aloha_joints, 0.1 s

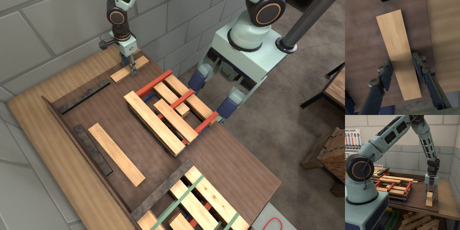R joints 42 45 4 102 -5 34 -36, 415 -311 856, -1 1 -100, 1 -100 -1, 45. Torso joints 404. Base. Camera 686 197 1535, -34 -25 -91, -73 68 8
[0.738, 0.783, 0.075, 1.783, -0.094, 0.588, -0.621, 0.32, 0.404, 0.000, 0.000, 0.000]

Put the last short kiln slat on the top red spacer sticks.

[0.740, 0.764, 0.077, 1.787, -0.092, 0.601, -0.622, 0.25, 0.404, 0.000, 0.000, 0.000]
